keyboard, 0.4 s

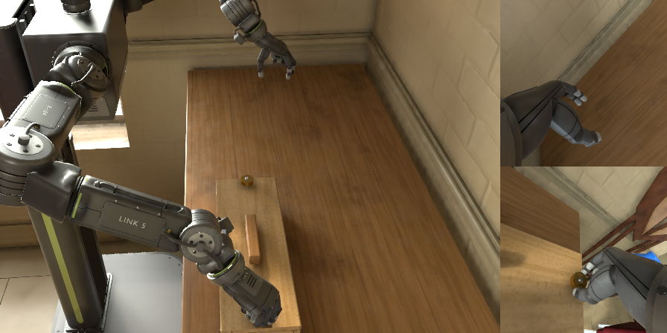R 14 783 568, 0 100 1, 92 0 -38, 13, tips 10 22 104, 13 58 105, 6 38 58, -8 35 52, -18 34 46. L 65 701 1288, 0 100 0, -100 0 5, 60, tips 12 -3 104, 20 -75 106, 6 -76 105, -8 -34 55, -18 -33 50. Base. Camera 893, 0 62 78, 100 0 0

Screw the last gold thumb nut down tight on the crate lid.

R> z7 thumb -2 -16 3 index -1 15 3
